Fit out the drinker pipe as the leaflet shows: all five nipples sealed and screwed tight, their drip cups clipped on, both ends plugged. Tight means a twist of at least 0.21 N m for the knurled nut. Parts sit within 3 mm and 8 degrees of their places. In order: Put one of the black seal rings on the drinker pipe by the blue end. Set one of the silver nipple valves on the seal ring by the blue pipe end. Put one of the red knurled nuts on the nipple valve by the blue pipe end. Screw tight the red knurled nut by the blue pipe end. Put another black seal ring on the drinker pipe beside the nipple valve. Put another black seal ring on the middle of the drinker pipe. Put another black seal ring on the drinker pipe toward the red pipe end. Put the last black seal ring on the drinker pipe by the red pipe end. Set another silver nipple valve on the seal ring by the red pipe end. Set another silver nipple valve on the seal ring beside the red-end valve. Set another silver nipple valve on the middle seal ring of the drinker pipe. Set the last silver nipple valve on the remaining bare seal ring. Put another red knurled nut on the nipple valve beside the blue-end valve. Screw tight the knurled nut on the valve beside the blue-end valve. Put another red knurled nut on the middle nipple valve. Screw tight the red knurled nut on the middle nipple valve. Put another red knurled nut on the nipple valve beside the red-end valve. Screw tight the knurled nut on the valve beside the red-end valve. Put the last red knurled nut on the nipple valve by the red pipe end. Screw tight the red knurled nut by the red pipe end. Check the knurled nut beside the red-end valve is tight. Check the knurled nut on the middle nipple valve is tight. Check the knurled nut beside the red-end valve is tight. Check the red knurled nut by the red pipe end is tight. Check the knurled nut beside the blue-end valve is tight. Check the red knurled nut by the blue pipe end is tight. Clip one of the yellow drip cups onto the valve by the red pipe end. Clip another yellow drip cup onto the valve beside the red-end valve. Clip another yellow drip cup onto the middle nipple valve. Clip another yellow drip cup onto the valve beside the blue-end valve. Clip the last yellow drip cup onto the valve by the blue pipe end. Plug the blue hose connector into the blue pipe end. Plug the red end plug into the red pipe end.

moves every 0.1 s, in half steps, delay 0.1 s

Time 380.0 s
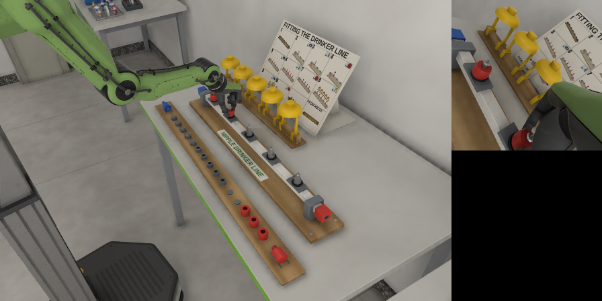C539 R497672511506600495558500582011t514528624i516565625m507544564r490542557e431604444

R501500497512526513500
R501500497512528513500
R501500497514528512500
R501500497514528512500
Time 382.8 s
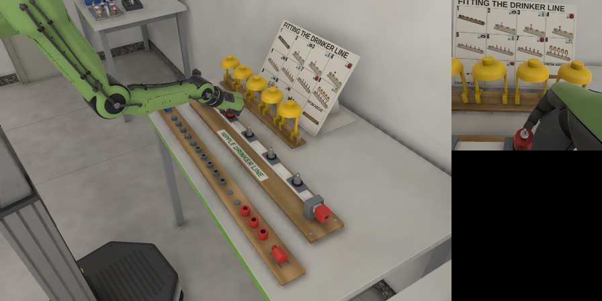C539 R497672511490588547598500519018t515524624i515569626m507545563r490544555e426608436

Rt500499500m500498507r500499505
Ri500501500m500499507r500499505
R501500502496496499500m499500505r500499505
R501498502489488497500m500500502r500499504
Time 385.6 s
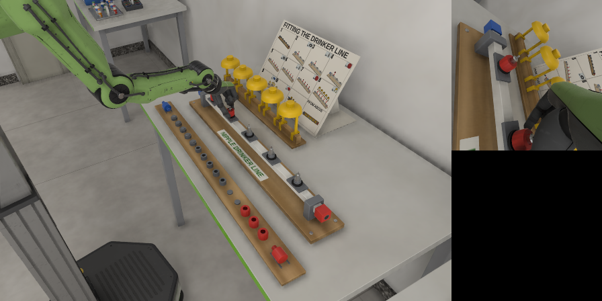C539 R496672511535593490525501597019t515523624i515571625m506544574r490541566e426605443

R496502499497486484500
hold
hold
hold
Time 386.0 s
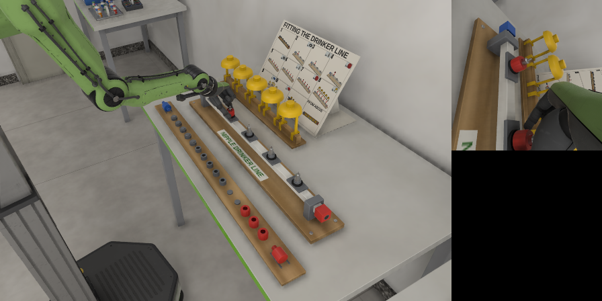C539 R496672511546588492515500599019t515523624i515571625m506544574r490541566e424606442

Rt500504500i500495500
Rt500505500
Ri500494500
Rt500499500i500494500
Rt500502499i500497499
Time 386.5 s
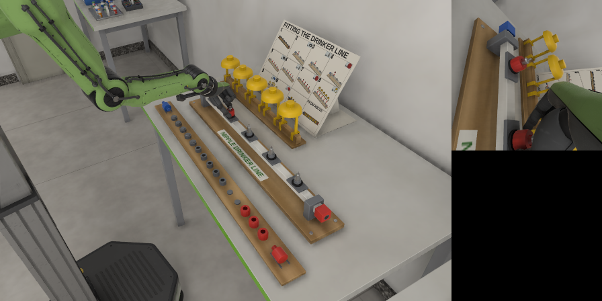C539 R496672511546589492516500599014t515526624i515567626m506544574r490541566e424606442

R503500501500506508500t501508498i501492497m500500498r500500499
R504498501503514516500t501514497i502488496m500500497r500500497
R504498501504518520500t502515496i502487496m500500497
R504498501506522521500m500500497r500500497
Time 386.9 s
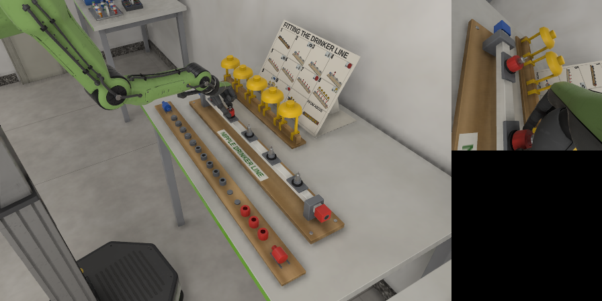C539 R496672512539592491521500598012t515527624i515565625m506544572r490541564e425606443

R504498501506524521500m500500497r500500497
R504498501506524521500m500500497
R504498501508526520500m500500497r500500497
R504498499508526520500
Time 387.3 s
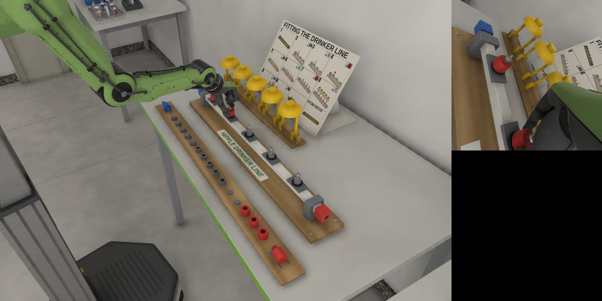C539 R497672512523597490537500593012t515528624i515565625m507544568r490541560e429605444

R504498499510526518500m500500497r500501497
R504498499509526516500t501511497i502489497m500500497
R502498499509526516500m500500497r500501498
R502498499511528515500m500501498r500501499
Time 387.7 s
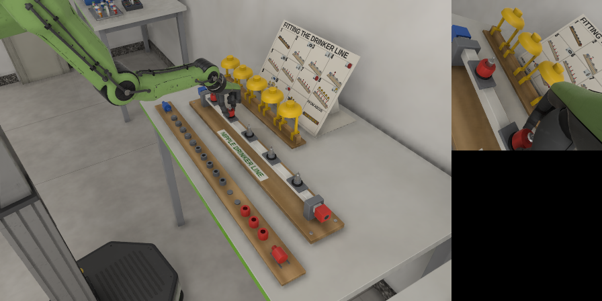C539 R497672511509599494554500584012t515528624i516565625m507544565r490542557e431604444

R503498497511528515500i501489497m500501498
R503498497513528515500
R501498497512526513500
R501498497512526513500
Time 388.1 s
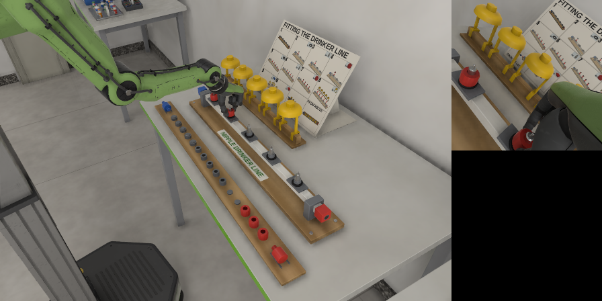C539 R497672511498600502569500572013t514527624i515565625m507545562r490542556e432604444

R501498496514528512500
R501498496514528512500
R501500496516526510500
R501500496516526510500t503512498i502488497r500501499
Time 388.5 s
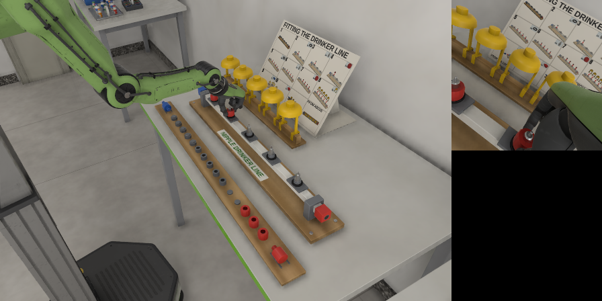C539 R497672511491599512582501557012t514528624i515565625m507545562r490542556e431605442

R501500496518528509500t503513497i502487496
R501500496518526509500
R501500496518526509500
R499500496519526509500
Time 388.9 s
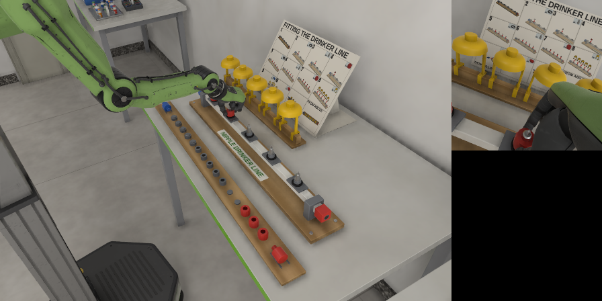C539 R497672511488596527591500541012t514528624i515565625m507545562r490543555e430606440

R499500496521524506500
R499500496521524506500
R499500496518520505500
R499500496516516504500
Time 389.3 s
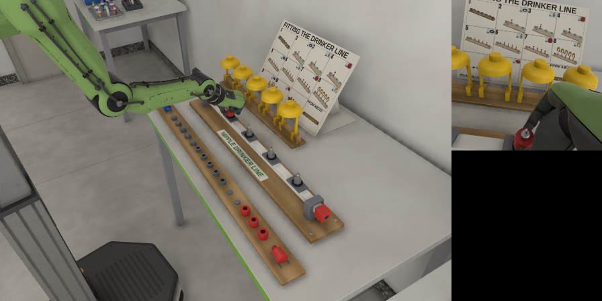C539 R497672511489590542597500525012t515528624i515565625m507545562r490543555e427607437

hold
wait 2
Rt502506499i501494499
Rt499500500i500500501
Rt500499500i500501500
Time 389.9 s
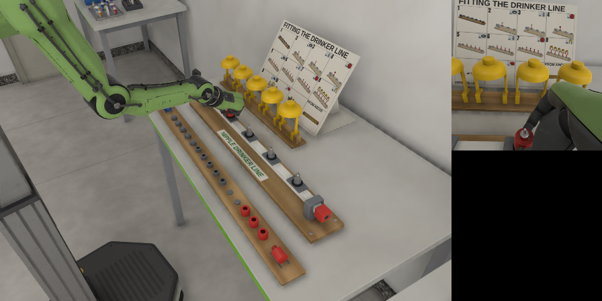C539 R497672511490588547598500520013t515527624i515565625m507545562r490543555e426608435

Rt500497500i500502500
Rt500497500i500503499
hold
Rm500499503r500499503
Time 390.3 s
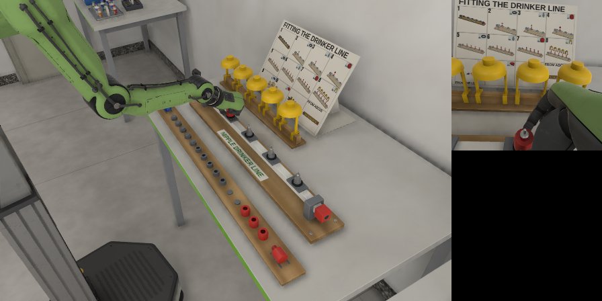C539 R497672511491588547598500520017t514524624i515568625m507545562r490543555e426608435

Rt501499500i500501500m500499506r500499505
R501500502496496499500i500501500r500499505
R499500504489488497500m500500506r500499505
R500498506482480495500m500500506r500499505
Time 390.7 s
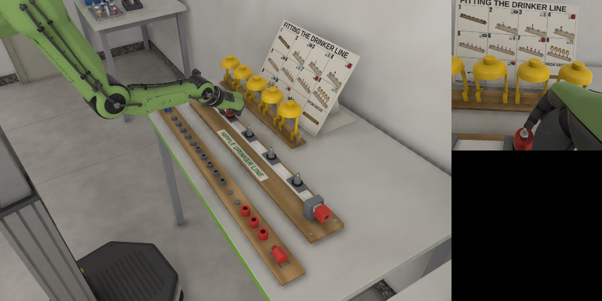C539 R496672511490589545598500522019t515523624i515570625m507544568r490542560e426608436

R501498504479476494500r500499504
R501496504479474492500r500499503
R499498504479474492500m499500501
R500498506479472492500
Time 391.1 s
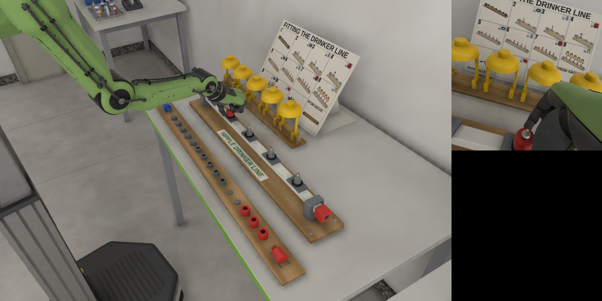C539 R497672511488595530593500538019t515523624i515570625m507544573r490541566e428606438

R499500504481472491500m500500501
R499498504482472491500
R499500503482472489500
R499500503484472488500
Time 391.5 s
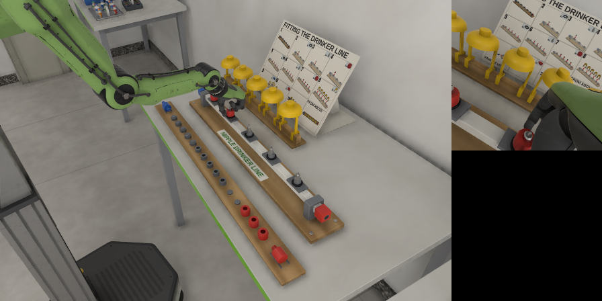C539 R497672511490598514583500555019t515523624i515570625m506544574r490540566e431605441

R497500503486472488500
R497498505486470488500
R497500503485470486500
R497500503487470485500
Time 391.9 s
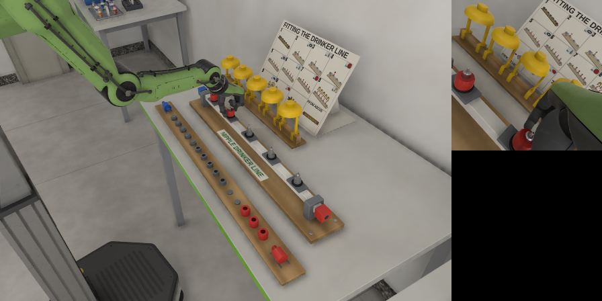C539 R497672511497600502570500571019t515523624i515570625m506544574r490540566e432604443

R497500503487472485500
R497500503489472485500
R494500502489472485500
R494500502490472482500
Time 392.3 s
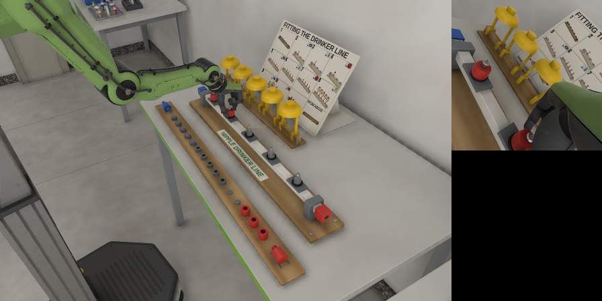C539 R497672512509599494554500584019t515523624i515570625m506544574r490540566e431604444

R496500501490472482500
R496502499492472480500
R496500499492474480500
R496502499493474477500
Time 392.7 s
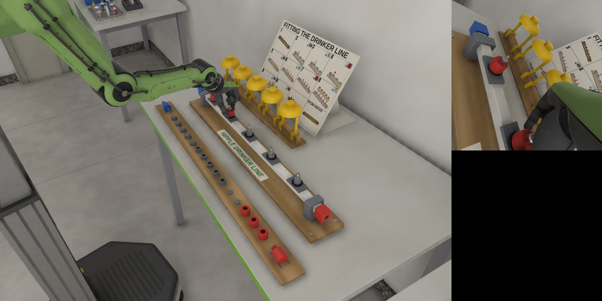C539 R496672511524597490536500593019t515523624i515570625m506544574r490540566e429604444

R496502499493474477500
R494502500493478477500
R496500499495480478500
R497502499497486484500
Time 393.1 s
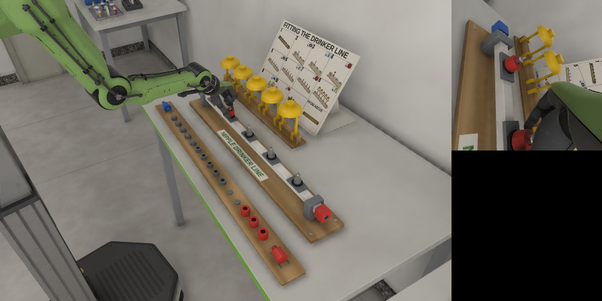C539 R496672511541591491520500598019t515523624i515570625m506544574r490540566e425606443

hold
R500500500
hold
hold
Rt500505500i500497500
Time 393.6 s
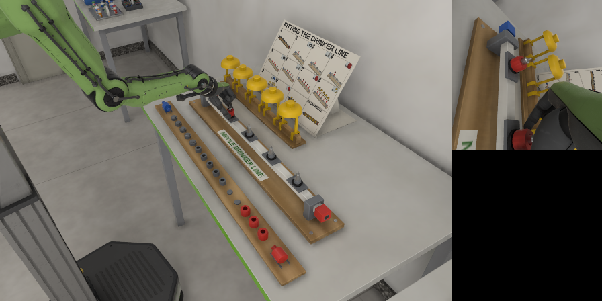C539 R496672511546589492516500599019t515523624i515570625m506544574r490540566e424606442

hold
Ri500497500
Rt500504500i500497500
Rt500499500i500497500
Rt500501500i500501500
Rt500506498i500496499m500500499r500500499
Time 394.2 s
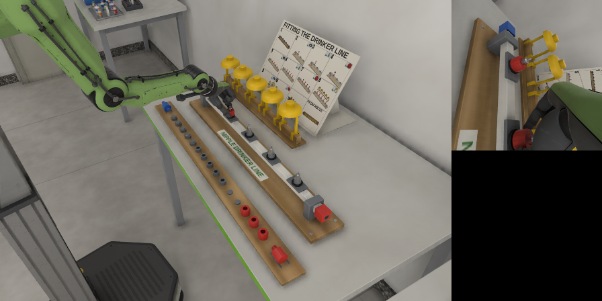C539 R496672511546589492516500599014t515527625i515568625m507544574r490540566e424606442

Rt501512497i501490498m500500497r500500497
Rt501515496i502487497
Rm500500497r500500497
R501500502501504504500i502487496m500500497r500500497
R503500501501510510500m500500497r500500497
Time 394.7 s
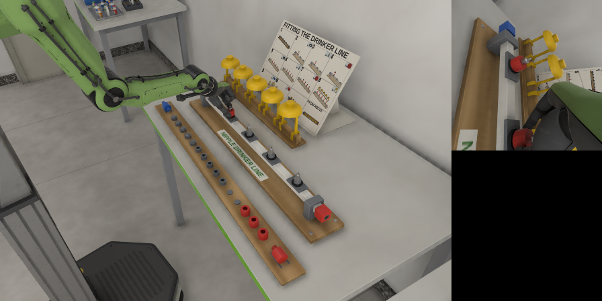C539 R496672511546589492516500599011t515529624i516566625m507544571r490540562e424606442

R504500501503514518500t501514496m500500497r500500497
R505498503505520522500m500500497r500501497
R505498503507522523500
R504498501506524521500m500500497r500501498
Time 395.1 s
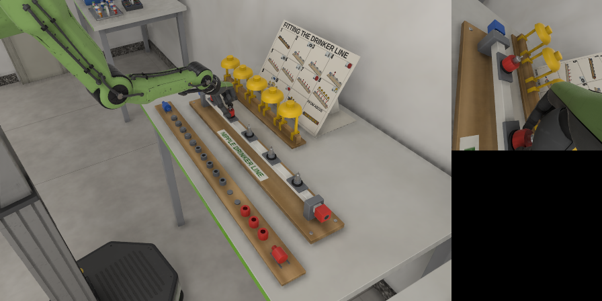C539 R496672511533594490527500596011t514529624i516565625m507544567r490541558e426605443

R504498501506524521500
R504498501508526520500
R504500501510526518500t503515496i501489497m500501498r499501499
R504500499510526518500
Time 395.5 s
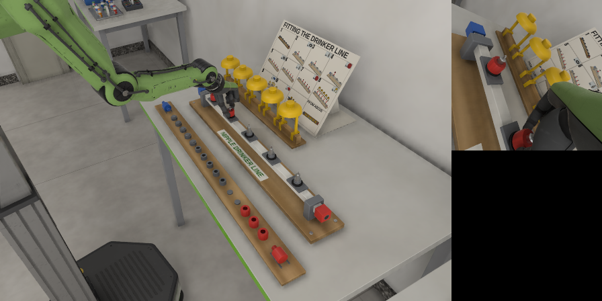C539 R496672511517598491544500590011t514529624i516565625m507544564r490542557e429604444

R504500499509526516500
R506500498509528516500
R504500499511528515500
R504500499513528515500
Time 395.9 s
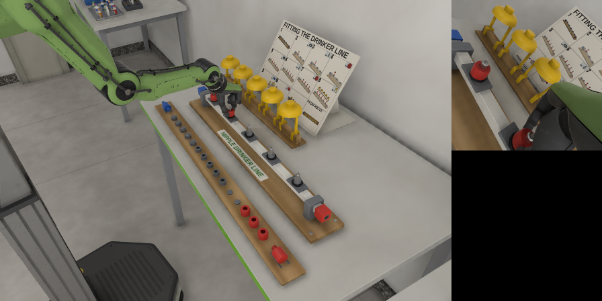C539 R496672511504600496560501580011t514529624i515565625m507545563r489543556e431604444

R504500499512528513500
R504500499512526513500
R501500497514526512500
R501500497514528512500
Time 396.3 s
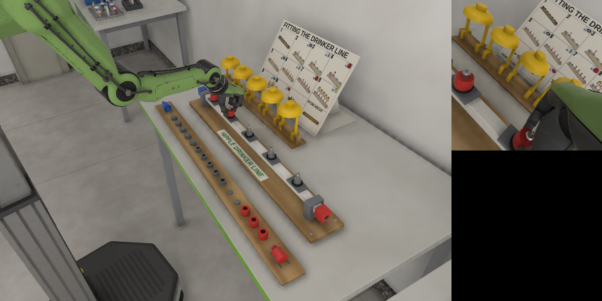C539 R496672511495600505574500567011t514529624i515565625m507545563r489543556e432604443

R501500497514528512500
R503500497516526510500t505514496
R501500497518526509500
R501500497518526509500
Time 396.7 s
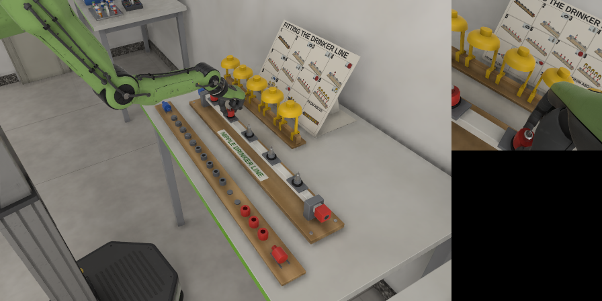C539 R497672511489598517586500552011t515529624i515565625m507545563r489543556e431605441

R501500497518526509500
R501500497519526509500
R501500497521526506500
R501502496521524506500
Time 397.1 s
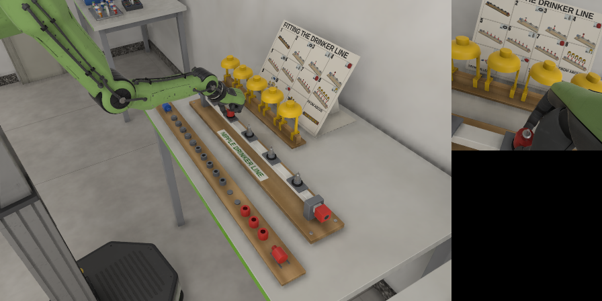C539 R496673511488594532594500535011t515529624i515565625m507545563r489543556e429606439

R501502497519522507500
R501502497516518505500
R500500500513512502500t502515496
R500500500
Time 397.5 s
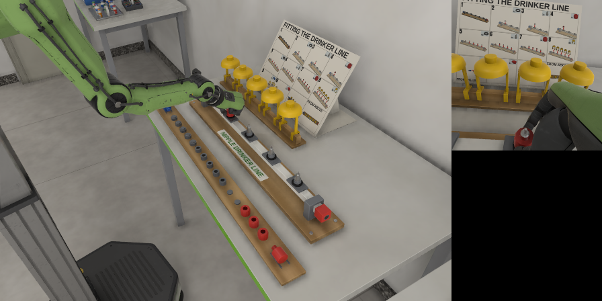C539 R496673511490588546598500521011t516529624i515565625m507545563r489543556e427607436

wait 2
Rt501507499i501494499
Rt500501500i500500501
Rt500499500i500501500
Rt500498500i500503500
Rt500497499i500503499
hold
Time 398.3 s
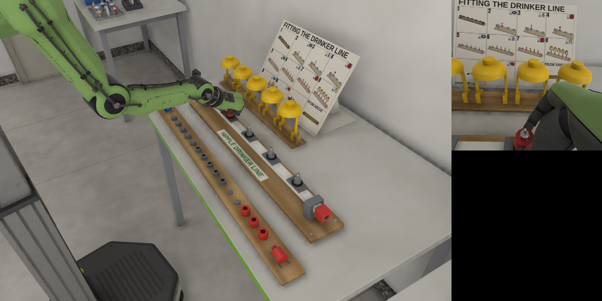C539 R497673511491588547598500520014t515527625i515567625m507545563r489543556e426608436

Ri500500499
R500500500t500498500i500501500m500499505r500499504
R500500500496496499500i500501501m500498507r501498506
R501498502487488498500m500498508r501498507
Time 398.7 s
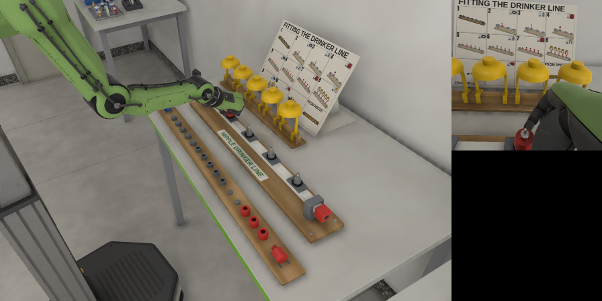C539 R497673511491588547598500520017t515524624i515569624m507544564r489542557e426608436

R501498504482480495500i500501501m500500506r500499505
R500498506479476494500r500500504
R499500504477474494500
R499498504479474492500m499500502
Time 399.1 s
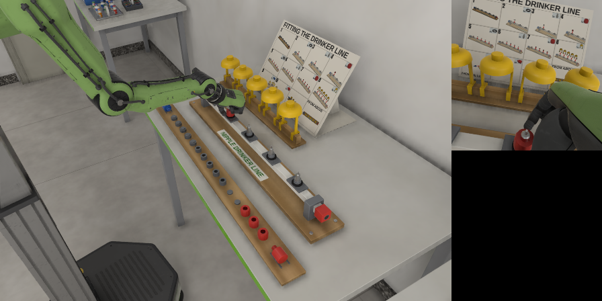C539 R497673511488593536595500531019t515523624i515571626m507543572r490540565e428607438

R499498504481472491500
R497500505481472491500
R499498504482472489500
R499500504482472489500
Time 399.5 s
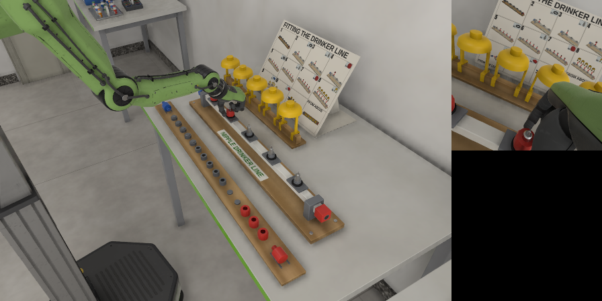C539 R497673511489597520587500549019t515523624i515571626m506543574r490541566e430605441

R499500503484472488500
R499498504484472488500
R497500503486470488500
R497500503485470486500
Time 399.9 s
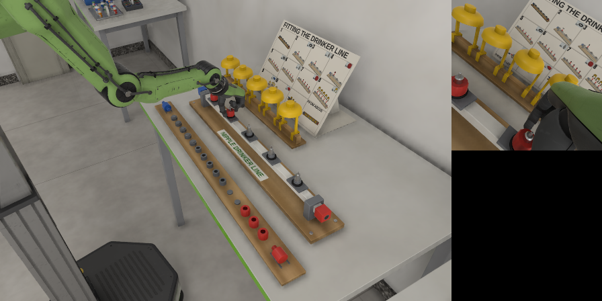C539 R497673511494600506576500565019t515523624i515571626m506543574r490541566e432604443

R496500501487472485500
R497498503487472485500
R494500502489472485500
R494500502488472483500
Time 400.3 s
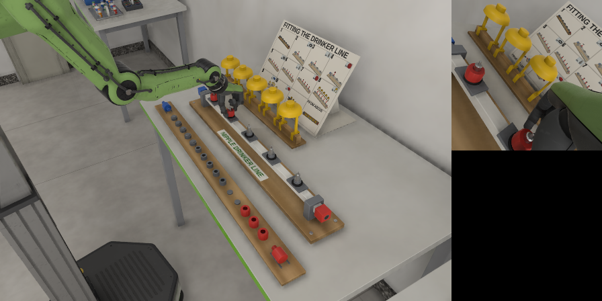C539 R497672511504600496560500580019t515523624i515571626m506543574r490541566e432604444

R496500501490472482500
R496500501490472482500
R496502501490472480500
R496502499492474480500
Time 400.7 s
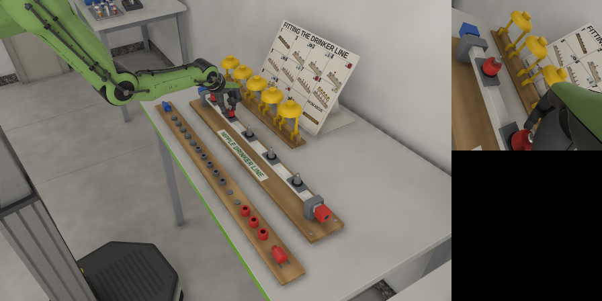C539 R497672512518598491543500590019t515523624i515571626m506543574r490541566e430604444

R496502499493474477500
R494502500493476477500
R494502500493476477500
R496500499495480478500
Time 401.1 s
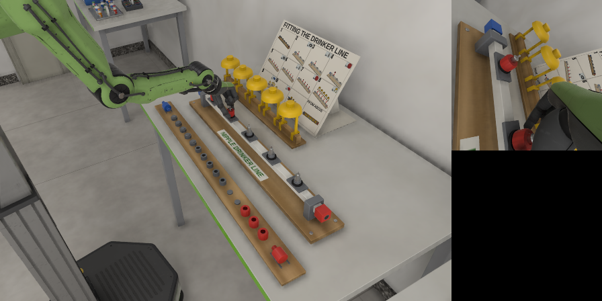C539 R496673511535593490526500597019t515523624i515571626m506543574r490541566e426605443

R496502499497486484500
hold
hold
hold
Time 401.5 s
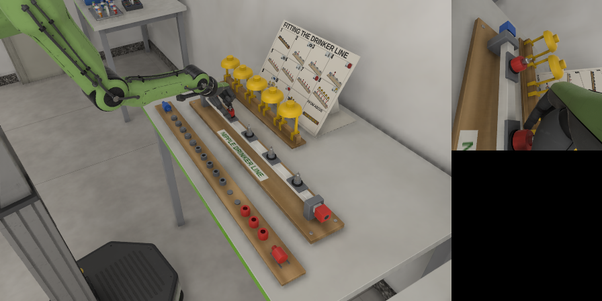C539 R496673511546589492515500599019t515523624i515571626m506543574r490541566e424606442

Rt500504501i500493500
hold
Rt500504500i500493499
Rt500501499i500497499
Rt501507498i501492498m500501499r500500499
Rt501512497i502487496m500500497r500500497
Rt501516496i502484495
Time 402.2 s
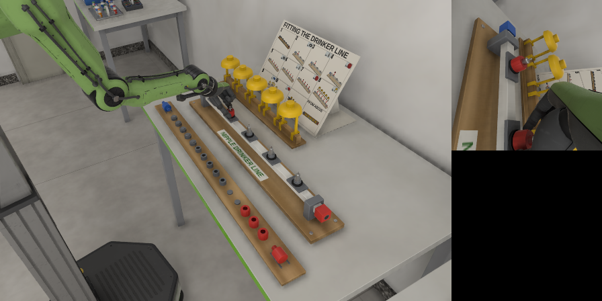C539 R496673512546589492516500599014t515526624i515566626m506543574r490541566e424606442

Rm500500497r500500497
R502498499501504504500m500500497r500500497
R502496499501510510500m500500497
R504496499503516518500m500500497r500500497
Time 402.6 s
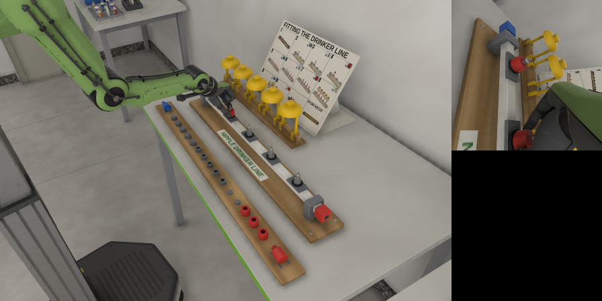C539 R496673512545589492516500599012t514527624i515565625m506544570r490541562e424606442

R504496501505520522500
R504498501506524521500m500500497r500501497
R504498499506524521500
R504498499508524520500t502514496m500500497r500501498
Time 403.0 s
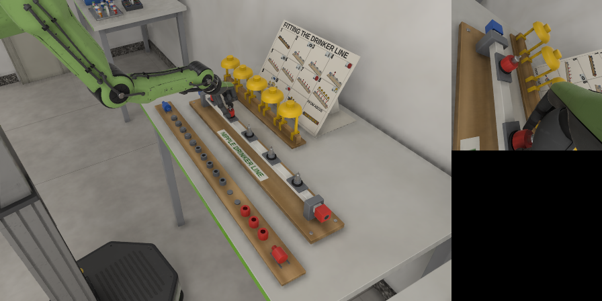C539 R496673512531595490529500596012t515527624i515565625m506544567r490541558e427605444

R504498499508526519500
R504498499508526519500
R504498499508526519500m500501499r500501499
R504498499510526518500
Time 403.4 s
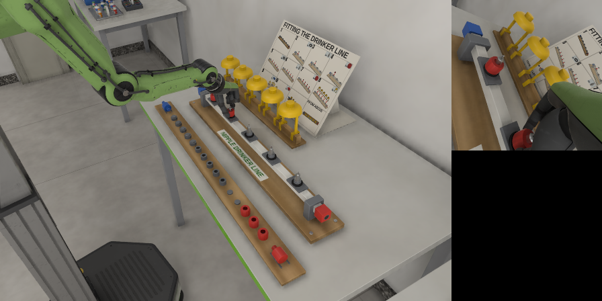C539 R496673512516598492546500589012t515527624i515565625m506544564r490542556e430604444

R501500497511528515500
R501500497511528515500
R501498497513528515500
R501498497512528513500
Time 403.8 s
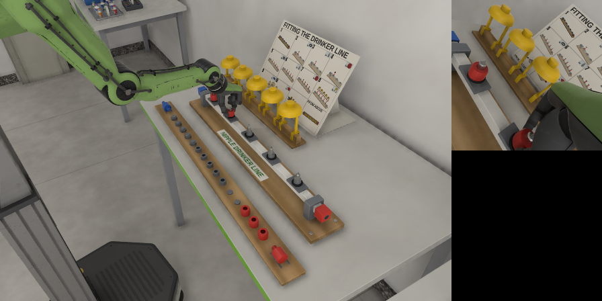C539 R497673511503600497562500579012t515528624i515565625m506545563r490543556e431604444

R501498497512526513500
R501498497512526513500
R501498497514528512500
R501498497516528512500
